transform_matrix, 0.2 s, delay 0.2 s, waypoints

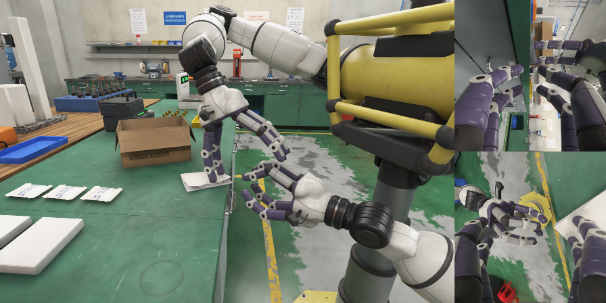R 445 -146 78, -35 31 -88, 68 -57 -47, 202, tips 29 -117 235, 29 117 234, -29 116 235, -29 -116 235. L 417 -152 1, 59 -81 0, 0 0 100, 33, tips 29 29 235, 29 -29 234, -29 -30 235, -29 30 235. Camera 697 477 376, -27 -89 -36, -96 29 1
right matrix: 0.648 0.677 -0.350 0.445 0.762 -0.568 0.313 -0.146 0.013 -0.469 -0.883 0.078; gripper: 0.202; thumb: 0.029 -0.117 0.235; index: 0.029 0.117 0.234; middle: -0.029 0.116 0.235; ring: -0.029 -0.116 0.235
left matrix: 0.811 -0.001 0.585 0.417 0.585 0.003 -0.811 -0.152 -0.001 1.000 0.003 0.001; gripper: 0.033; thumb: 0.029 0.029 0.235; index: 0.029 -0.029 0.234; middle: -0.029 -0.030 0.235; ring: -0.029 0.030 0.235

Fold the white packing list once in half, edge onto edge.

right matrix: 0.471 0.779 -0.414 0.415 0.882 -0.415 0.222 -0.172 0.001 -0.470 -0.883 0.078; index: 0.029 0.116 0.234
left matrix: 0.811 -0.001 0.586 0.417 0.586 0.003 -0.811 -0.152 -0.001 1.000 0.003 0.000; middle: -0.029 -0.029 0.235
